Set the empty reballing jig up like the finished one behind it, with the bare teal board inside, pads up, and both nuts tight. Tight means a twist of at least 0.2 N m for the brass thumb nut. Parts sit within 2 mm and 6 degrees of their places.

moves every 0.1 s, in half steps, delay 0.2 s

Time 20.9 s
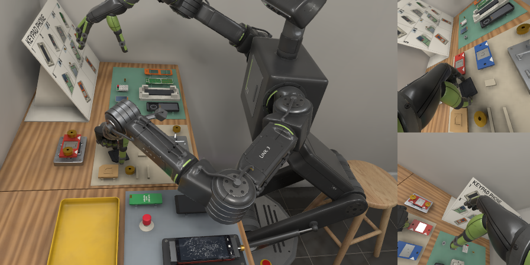C536 R446603476500600500400500494096t515488623i521606624m504606625r487607622l472604602e500585542 L463663436500600500548500412030t515484625i515422626m506456574r490460566l478461559e533629372

L501488501t501492499i501509499
L500480503t500493499m500500497r500500497l501500497
L500478503t500493499i500507499m500500497r500499498l500500498
L500476503t500493499i500506499m500500497r500499498l500500498
L506478503500502500500t499499501i499501501m500500505r500500504l500501503
L508482503500508500500t499500501i499500501l500501504
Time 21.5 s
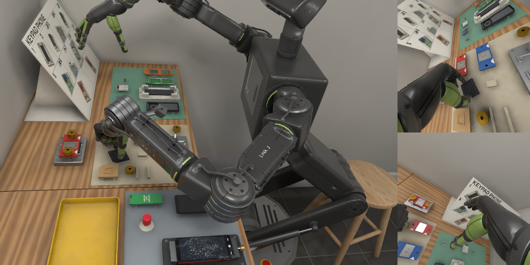C536 R446603476500600500400500494096t515488623i521606624m504606625r487607622l472604602e499585542 L463661436500600500548500412018t516476624i516431625m506456570r490460562l479460557e532628372

L513480505500516500500t500499501i500501501m500500505
L517474506499524501500t500496500i500504500
L520474506499528501500t500495500i500505500
L522476506500532500500t500496500i500505500
L524482508500532500500t500496500i500505500e491492505
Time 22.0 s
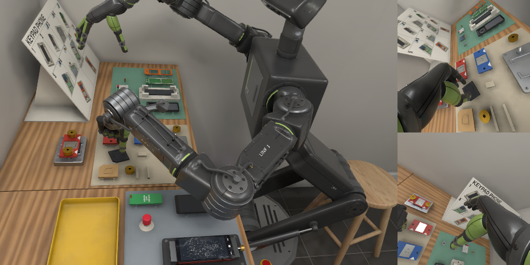C536 R446603476500600500400500494096t515488623i521606624m504606625r487607622l472604602e500585542 L465655436500600500537500407011t515472624i515434625m506457574r490460566l479461560e531626373

L524488508500534500500t500496500i501505500
L524492508500534500500t500496500i501505500
L524494508501534499500t500496500i501505500
L524494508499532499500t500496500i500505500
L524494508499532499500t500496500i500505500
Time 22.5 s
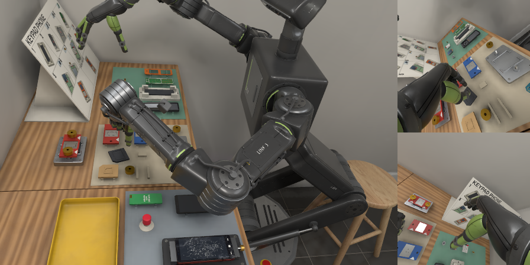C536 R446603476500600500400500494096t515488623i521606624m504606625r487607622l472604602e500586542 L470651438499600500510500401002t515466624i516441625m506457574r490460566l479461560e529625375

L524494508500532500500t500496500i501505500
L525496509500532500500t500496500
L524494511500534500500t499496500
L524494511500534500500t500495498i501507498l500500499
L524496511499532499500t501490496i502512496m500500497r500500497l501500498e487496512
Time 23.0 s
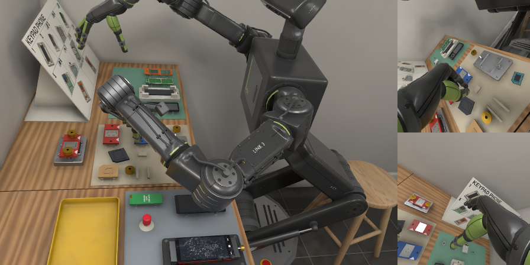C536 R446603476500600500400500494096t515488623i521606624m504606625r487607622l472604602e500586542 L477650439499600500479500402000t515461624i517447626m506457574r490460566l479461560e526626377

L524498511499532499500t501486495i502515494l501500497
L524498511500534500500m500500497r500500497
L525498512500534500500m500500497r500500497l501500497
L527496511500532500500t502487495m500500497r500500497
L527498511499532499500m500500497r500500497l501499498
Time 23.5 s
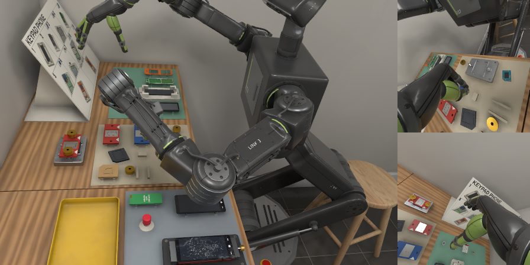C536 R446604476500600500400500494096t515488623i521606624m504606625r487607622l472604602e499585543 L484650442500600500446500416000t514459624i517450625m506457571r490460563l479461557e522626381

L528498509499534499500m500500497r500500497l500500498
L529498511500534500500m500500497l500500498e490492507
L532500511500532500500m500500497r500499497l500500498e496482501
L536500512500532500500m500500497l500499498e494480505
L538500514500534500500m500499498r499499498e494478505
